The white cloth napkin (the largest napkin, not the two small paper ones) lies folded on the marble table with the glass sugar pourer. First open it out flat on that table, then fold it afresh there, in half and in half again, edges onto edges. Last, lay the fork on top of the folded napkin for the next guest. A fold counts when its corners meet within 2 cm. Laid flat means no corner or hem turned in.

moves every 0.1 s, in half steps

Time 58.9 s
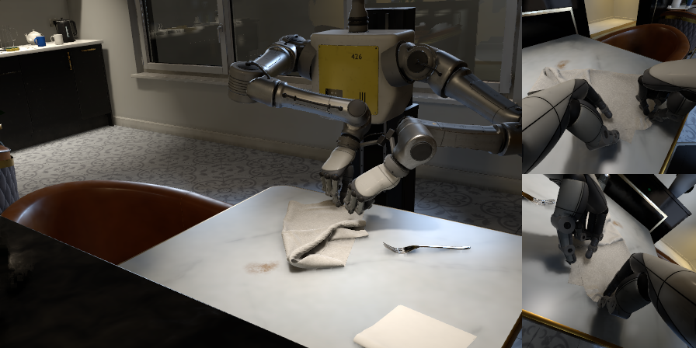C519 R546645597500600500430500429000t518543632i518557634m507548568r489546560e486566639 L555640575490587549592489538014t515470634i517428636m507453580r489457572e669601584

Rt501517493i503484493
R499500502t501517493
R499496502t501517493
R497488503t501517493
R499478504t501517493
R495468502t501518493
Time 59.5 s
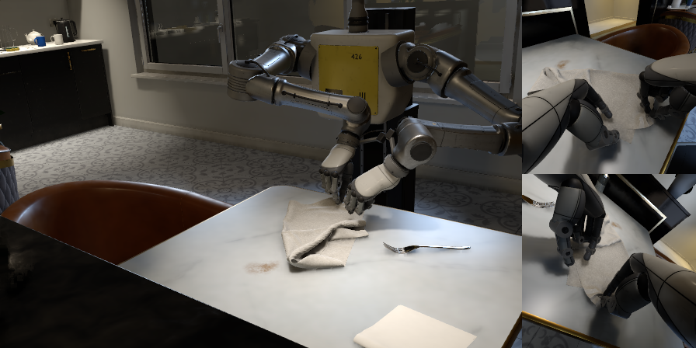C519 R545643597500600500430500429000t518543632i518557634m507548568r489546560e485565639 L555641575490587549592489538014t515470634i517428636m507453580r489457572e669601584

R490462498t501517493
R488464498t501517493
R488472498t501517493
R492482499t501517493
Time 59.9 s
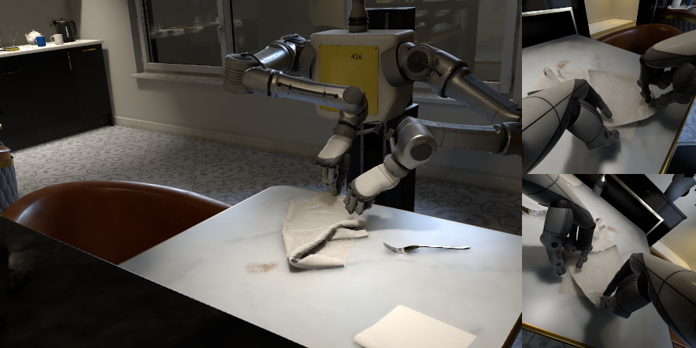C519 R543636596500600500430500429000t518543633i518557634m507548568r489546560e483560640 L555640575490587549592489538014t515470634i517428636m507453580r489457572e669601584

Rt501517493
Rt501517493
Rt501517493
Rt501517493
Rt501517493
Rt501517493
Rt501517493
Rt501517493
Rt501517493
Rt501517493
Rt501517493
Rt501517493
Rt501517493
Rt501517493
Rt501517493
Rt501517493
Rt501517493
Rt501517493
Rt501517493
Rt501517493
Rt501517493
Rt501517493
Rt501517493
Rt501517493
Rt501517493
Rt501517493
Rt501517493
Rt501517493
Rt501517493
Rt501517493
Rt501517493
Rt501517493
Rt501517493
Rt501517493
Rt501517493
Rt501517493
Rt501517493
Rt501517493
Rt501517493
Rt501517493
Rt501517493
Rt501517493
Rt501517493
R495494502t501517493 Lt499504500i499497500
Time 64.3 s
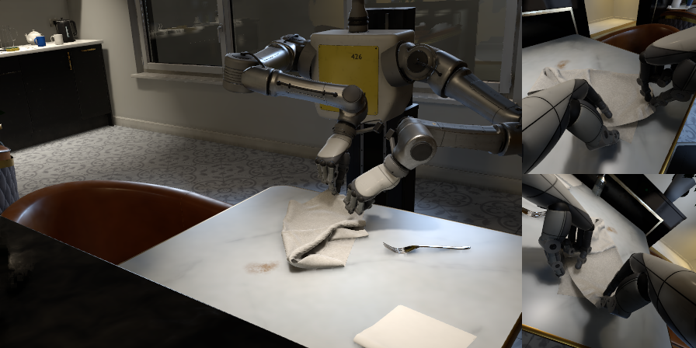C519 R543636596500600500430500429000t518544633i518557634m507548568r489546560e483559640 L555641575490587549592489538014t515470634i517428636m507453580r489457572e669601584

R487488501500504500500t501517493 Lt499506500i500495500
R474476501500508500500t501517493
R461464500500514500500t501517493
R452456501500516500500t501517493 L501496503
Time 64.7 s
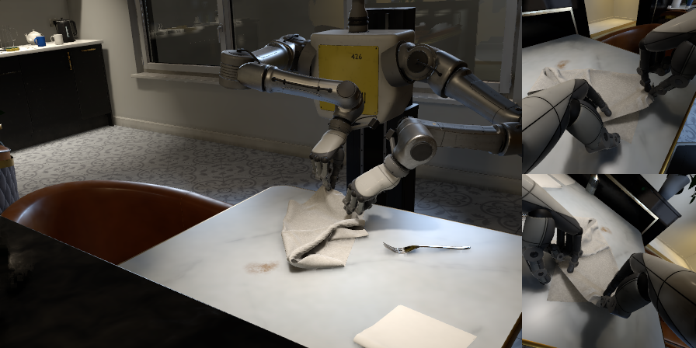C519 R538631595500600500426500433000t518543633i518557634m507548568r489546560e480556642 L555641575490587549592489538022t514476634i517423636m507453580r489457572e669601584

R449454500500516500500t501517493e464482521 L505490504
R447458499500520500500t501517493e469486518 L510486506498500499500
R447464499500526500500t501517493e485466511 L514482509494500498500
R449466498500532500500t501517493e495446509 L510482512486500497500
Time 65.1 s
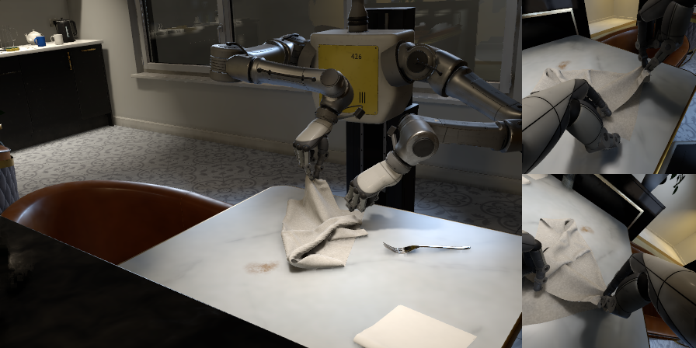C519 R527623595500600500417500445000t518543633i518557634m507548568r489546560e473551646 L557638576491588548592489539022t514476634i517423636m507453580r489457572e671599584

R450468496500534500500t501518493e499444508 L502488516478500496500
R448470497502534501500t501518493e496458509 L495494518472500494500
R448470497502534501500t501518493e495470509 L490498520471498493500
R454476497500530500500t501518493i503483493e497472507 L488500519471498493500
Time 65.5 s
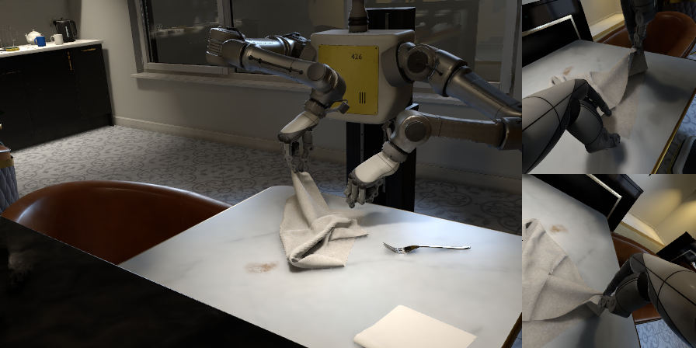C519 R517617594500600500406500467000t518544633i518557634m507548568r489546560e472541648 L557637578494595531591492541022t514476634i517423636m507453580r489457572e670600584

R468482499500522500500t501518493e503476503 L488500521470500495500
R481488499499512502500t501518493e504484501 L491500518474500496500
Rt501518493i501481492e504492500 L495500513480500497500
Rt501518492i501481491 L494500510486500497500
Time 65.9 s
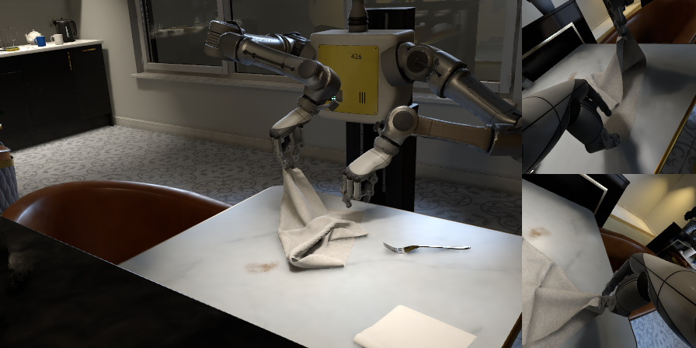C519 R512615593500600500403500477000t518545633i522557635m507548568r489546560e472537649 L555638580497599513590497543022t514476634i517423636m507453580r489457572e667605584

Rt502518492 L483494511485504499500e459568518
Rt502518492 L477490509485504501500e416656568
Rt502519492i500481491 L493498508490498498500e380708623
Rt501519492 L506504507491496495500e348696650
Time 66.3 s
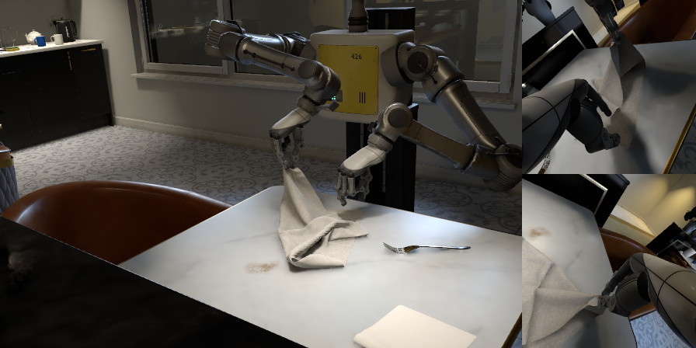C519 R512615593500600500403500477000t518544633i520557635m507548568r489546560e472537649 L552637581497600504591501542022t514476634i517423636m507453580r489457572e653631597

Rt502519492 L509506510490496494500e324652653
Rt502520492 L504504512492498493500e362588610
Rt502520492
Rt502521491
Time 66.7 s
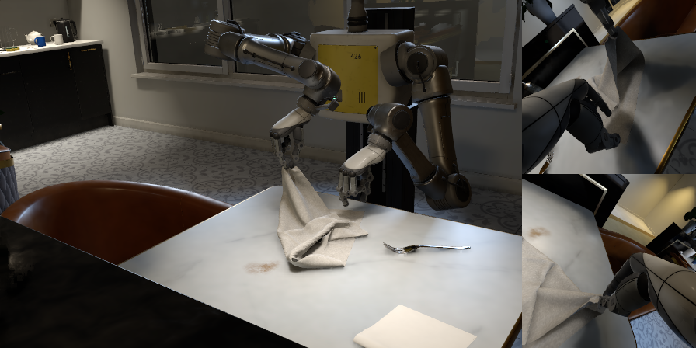C519 R512615593500600500403500477000t517543634i518556634m507548568r489546560e473537649 L554638582499600500590501544022t514476634i517423636m507453580r489457572e628652620

Rt502521491 L502500501
Rt502521491
Rt502521491
Rt502521491 L499498504500500500500
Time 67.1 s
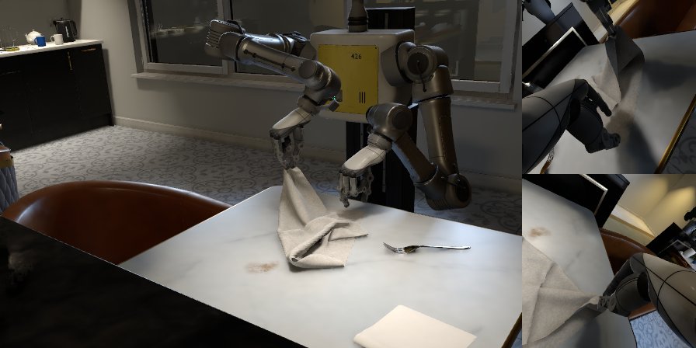C519 R512615593500600500403500477000t517543634i518556634m507548568r489546560e473537649 L554638582500600500590500543022t514476634i517423636m507453580r489457572e628652619

R499498504t502521491 L499500504
Rt502521491
Rt502521491
Rt502521491 L499498502
Rt502521491
Rt502521491
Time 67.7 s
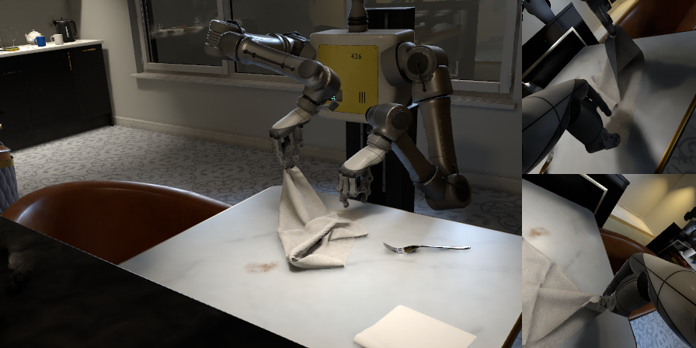C519 R512615593500600500403500477000t517543634i518556634m507548568r489546560e472537649 L554638582500600500590500543022t514476634i517423636m507453580r489457572e628652620

Rt502521491
Rt502521491 Le515494484
Rt502521491 Le521490480
Rt502521491
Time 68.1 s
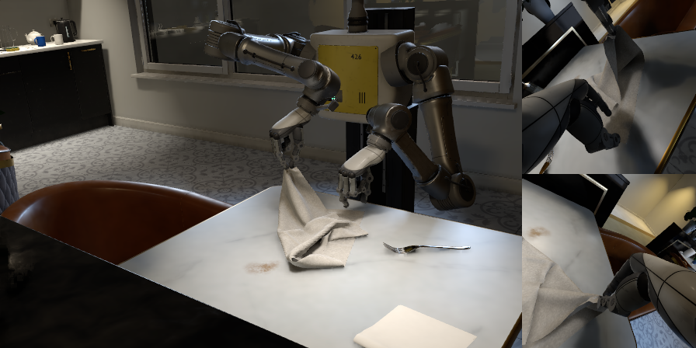C519 R512615593500600500403500477000t517543634i518556634m507548568r489546560e472537649 L554638582500600500590500543022t514476634i517423636m507453580r489457572e630651617

Rt502521491
Rt502521491
Rt502521491
Rt502521491
Rt502521491 Lt500499500i499502500
Rt502521491 Lt500497500i500503499
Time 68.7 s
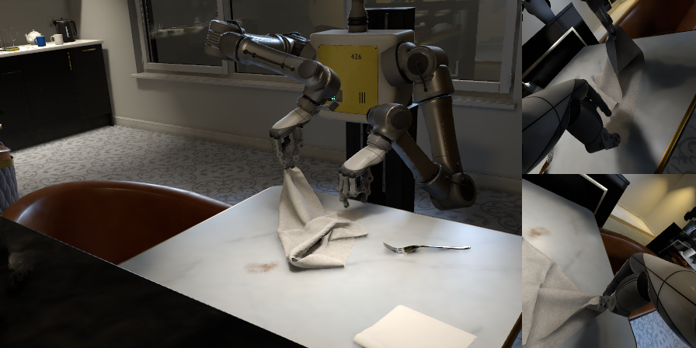C519 R512615593500600500403500477000t517543634i518556634m507548568r489546560e472537649 L554638582500600500590500543021t514476634i516424636m507453580r489457572e630651617

Rt502521491 Lt501492499i501509498m500500498r500500498
Rt502521491 L499500504t500499500i500501500m499500500r500500499
Rt502521491 L499502504i500498501
Rt502521491 L499508504i499496501m500500501r500500501
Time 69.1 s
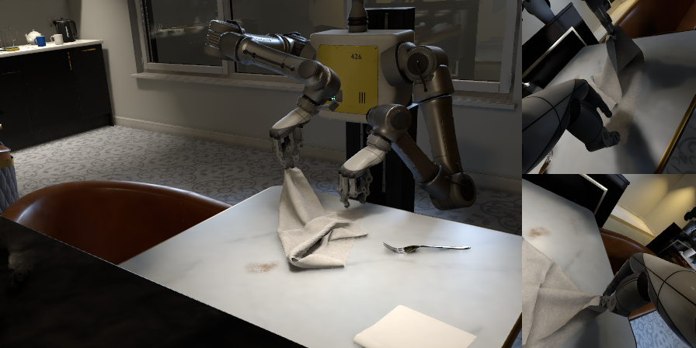C519 R512615593500600500403500477000t517543634i518556634m507548568r489546560e472537649 L554639582500600500590500543018t515473634i517426636m506453580r489457571e630651618

Rt502521491 L499514504
Rt502521491 L497516503
Rt502521491 L497516503
Rt502521491 L497516503
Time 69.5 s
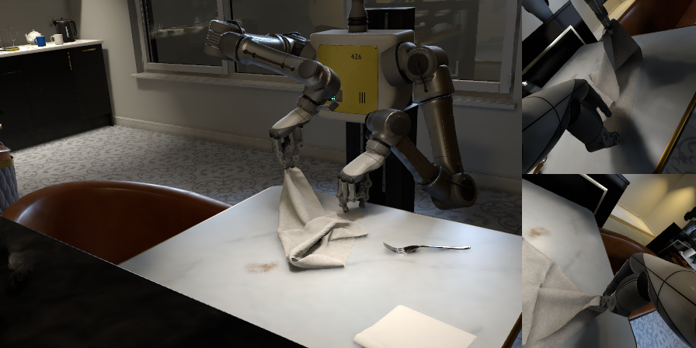C519 R512615593500600500403500477000t517543634i518556634m507548568r489546560e472537649 L553643582500600500590500543019t515474634i516425636m507453580r489457571e632651620

Rt502521491 L499516504
Rt502521491 L499514502
Rt502521491 L499510502
Rt502521491
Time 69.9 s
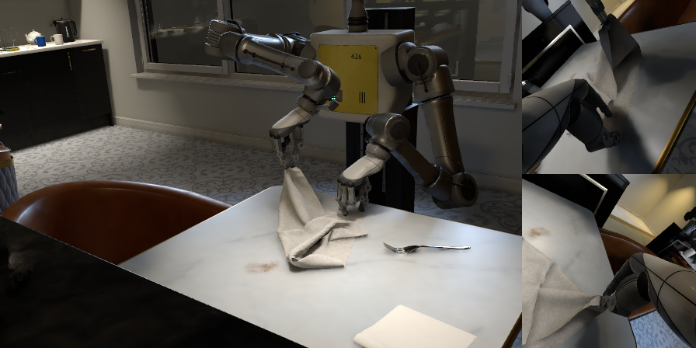C519 R512615593500600500403500477000t517543634i518556634m507548568r489546560e472537649 L553645583500600500590500543019t515474634i516425635m507453580r489457571e633652622

Rt502521491 L499504502500500500500
Rt502521491
Rt502521491
Rt502521491 Lt500499500i500500501
Rt502521491 Lt501496500i500504500
Rt502521491 Lt501495500i500505500
Rt502521491 L501506503t501496500i501506500
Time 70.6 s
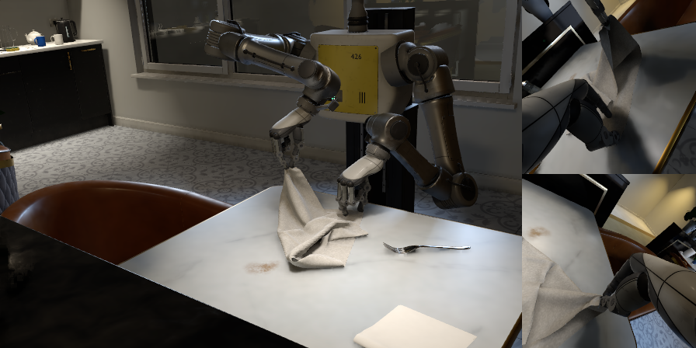C519 R512615593500600500403500477000t517543634i518556634m507548568r489546560e472537649 L552645583499600499590501543015t515471634i516427636m507453580r489457571e633652622

Rt502521491 Lt501496500i501506500
R499498502t502521491 Li501507499
Rt502521491 Lt501497500i501509499
Rt502521491 Lt501497500
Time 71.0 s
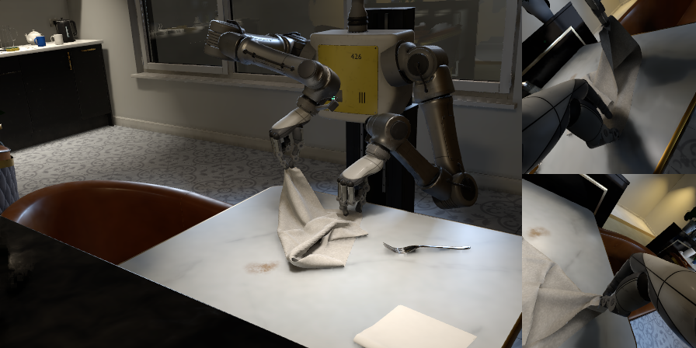C519 R512615593500600500403500477000t517543634i518556634m507548568r489546560e472537649 L552645582499600499590502543009t516467634i516429636m507453580r489457571e633652622

Rt502521491 Li501509499
Rt502521491 Lt500497500i501510499
Rt502521491 Lt500497500i501509499
Rt502521491 Li501510499
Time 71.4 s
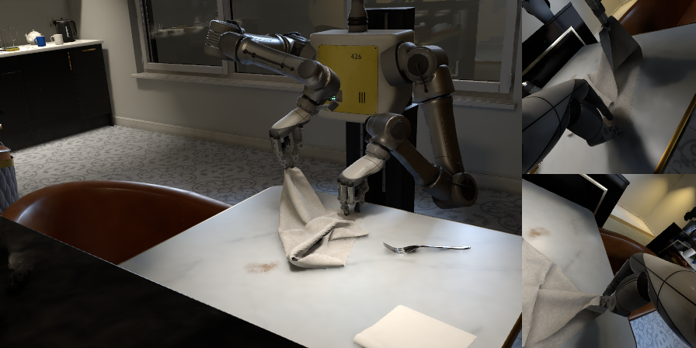C519 R512615593500600500403500477000t517543634i518556634m507548568r489546560e472537649 L552645582498600499590502543004t516463634i516432637m507453580r489457571e633652622

Rt502521491 Lt501497500i502512498
Rt502521491 Li502512498
Rt502521491 Lt501497500i502512498
Rt502521491 Lt500497500i501509498
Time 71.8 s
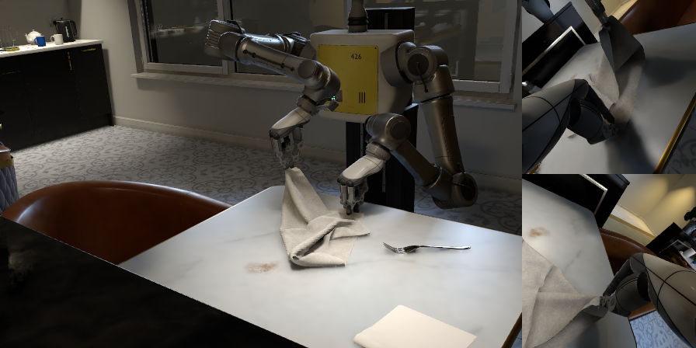C519 R512615593500600500403500477000t517543634i518556634m507548568r489546560e472537649 L552645582499600499590501543000t517460634i517440637m507453580r489457571e633652622

Rt502521491 Lt500497501i501509498
Rt502521491 Lt500497501i501507498
Rt502521491 Lt501496500
Rt502521491 Lt501495500i501504499
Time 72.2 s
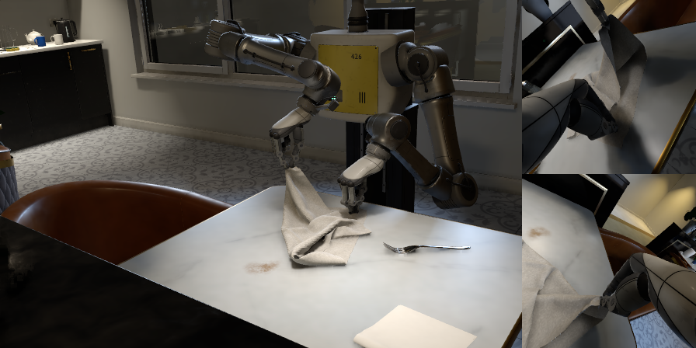C519 R512615593500600500403500477000t517543634i518556634m507548568r489546560e472537649 L553645583499600500590501543000t517457635i518445636m507453580r489457571e633652622

Rt502521491 Lt501494500
Rt502521491 Lt501494500
Rt502521491 Lt501491497i501509497r500500499
Rt502521491 Lt502483493i503518493m500500497r500500497
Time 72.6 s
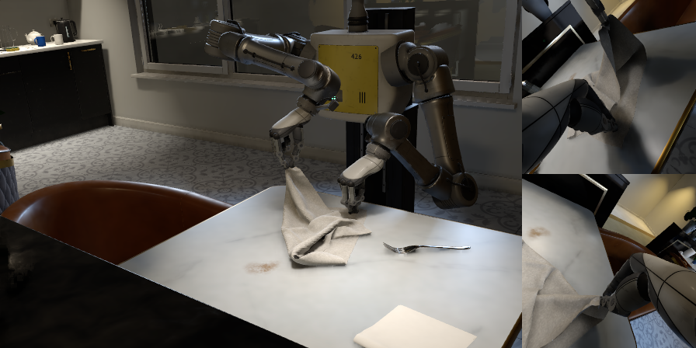C519 R512615593500600500403500477000t517543634i518556634m507548568r489546560e472537649 L553645583500600500590500543000t517455636i518444636m507453580r489457571e633652622

Rt502521491 Lt503474488i505526488r500500497
Rt502521491 Lt503474489i503526488m500500496r500500497
Rt502521491 Lt503475489m500500497r500500497
Rt502521491 Lt503475489m500500497r500500497
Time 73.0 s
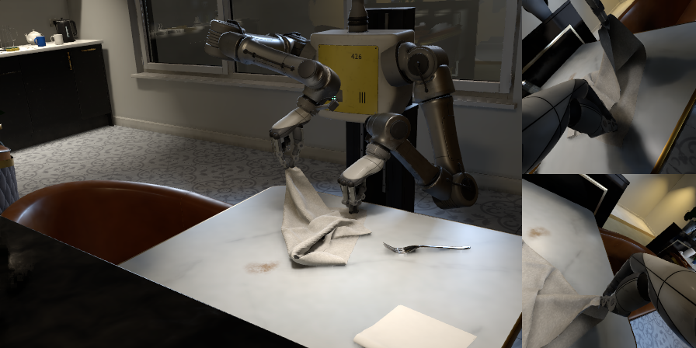C519 R512615593500600500403500477000t517543634i518556634m507548568r489546560e472537649 L553645583500600500590500543000t517455635i518446635m507453575r489456566e633652622

Rt502521491 Lt503474489m500500497r500500497
Rt502521491 Lt503474489m500500497r500499497
Rt502521491 Lt503474489m500500497r500499497
Rt502521491 Lt503474489m500500497r500499497
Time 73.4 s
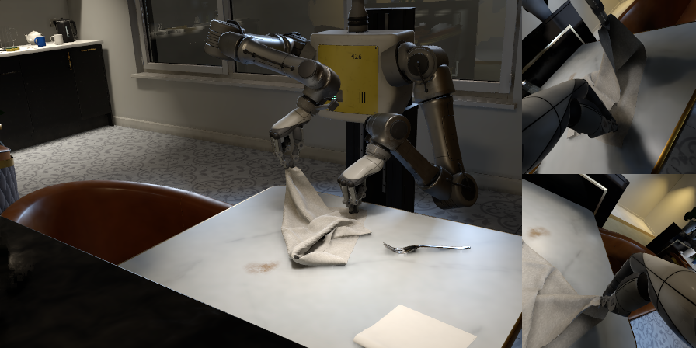C519 R512615593500600500403500477000t517543634i518556634m507548568r489546560e472537649 L553645583500600500590500543000t517456635i518446635m507453571r489455563e633652622

Rt502521491 Lt503474489m500500497r500499498
Rt502521491 Lt503474489m500499498
Rt502521491 Lt503474489m500499498r500498499
Rt502521491 Lt503474489m500499499
Rt502521491 Lt503474489
Rt502521491 Lt503474489
Rt502521491 Lt503474489
Rt502521491 Lt503474489
Rt502521491 Lt503474489
Rt502521491 Lt503474489
Rt502521491 Lt503474489
Rt502521491 Lt503474489
Rt502521491 Lt503474489
Rt502521491 Lt503474489
Rt502521491 Lt503474489
Rt502521491 Lt503474489
Rt502521491 Lt503474489
Rt502521491 Lt503474489
Rt502521491 Lt503474489
Rt502521491 Lt503474489
Rt502521491 Lt503474489
Rt502521491 Lt503474489
Rt502521491 L499504502t503474490i504524489
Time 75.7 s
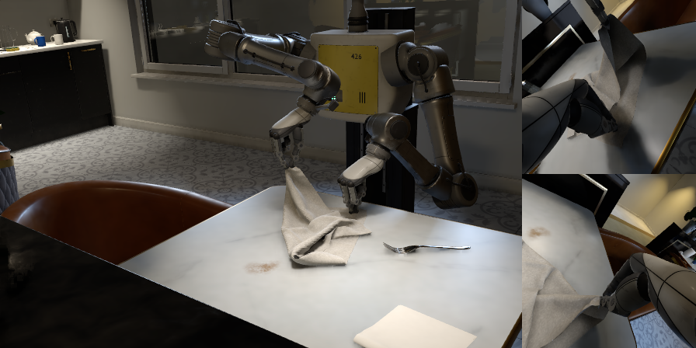C519 R512615593500600500403500477000t517543634i518556634m507548568r489546560e472537649 L553645583500600500590500543000t517456635i518446635m507452568r489453560e633652622

Rt502521491 L499498502500502500500t501485494i502513494m500500503r500501502
Rt502521491 L499490502500506500500t499505498i499489501m500501506r500503507
Rt502521491 L501478503500510500500t497520500i499482500m500503509r500501507
Rt502521491 L503468503500516500500t497521500i499479500m500501508r500501506
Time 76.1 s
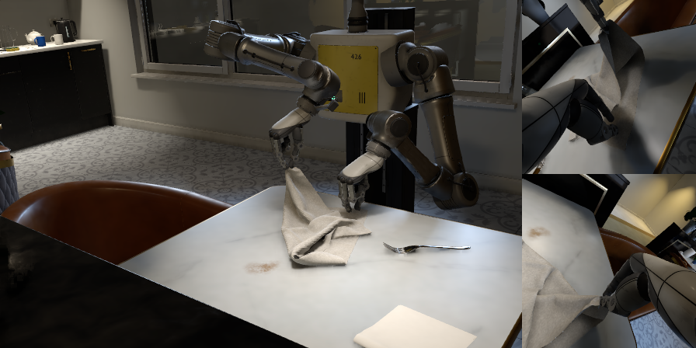C519 R512615593500600500403500477000t517543634i518556634m507548568r489546560e472537649 L553642583500600500592500539007t516467635i518433636m507454576r489455567e633651619

Rt502521491 L502474505500526500500i499485500m500500505r500501505e518476458
Rt502521491 L503486503500532500500t499505499i499493500e540466451
Rt502521491 L504494501500536500500m500500502e540468457
Rt502521491 L504496501500538500500
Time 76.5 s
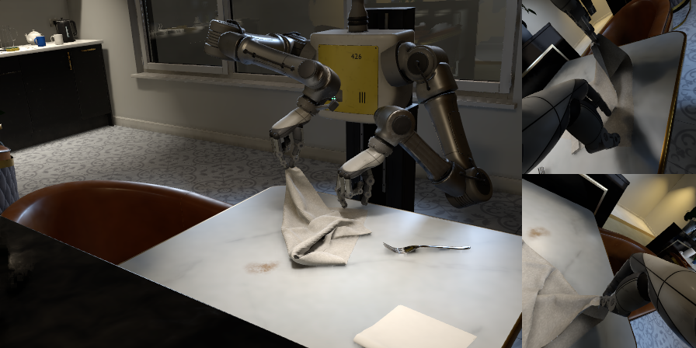C519 R512615593500600500403500477000t517543634i518556634m507548568r489546560e472537649 L554640583501600500599500516022t514476634i517422636m507453580r489456571e639646611

Rt502521491 L501496503502538501500
Rt502521491 L501496503502536501500
Rt502521491 L501496503501536503500
Rt502521491 L503496503499538502500
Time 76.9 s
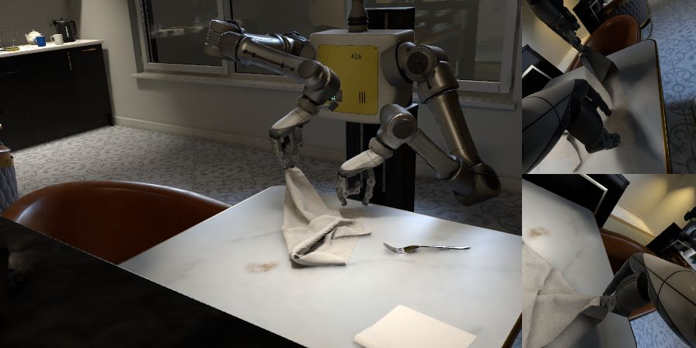C519 R512615593500600500403500477000t517543634i518556634m507548568r489546560e472537649 L554639583500600500599500489022t514476634i516422636m507454580r489456571e642641605

Rt502521491 L502498505500538500500
Rt502521491 L503496503500536500500
Rt502521491 L501496503500536500500e507472464
Rt502521491 L503498503500536500500e518462460
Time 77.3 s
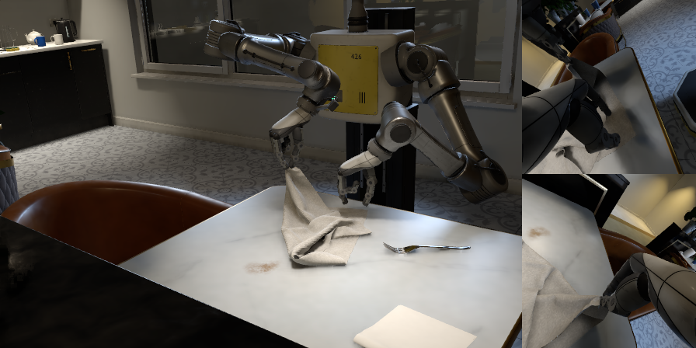C519 R512615593500600500403500477000t517543634i518556634m507548568r489546560e472537649 L554639583500600499593500463022t514476634i516422636m507454580r489456571e644636599

Rt502521491 L503498503502536501500
Rt502521491 L503496503502536501500
Rt502521491 L503496503501538498500
Rt502521491 L503496503501538498500e497466463
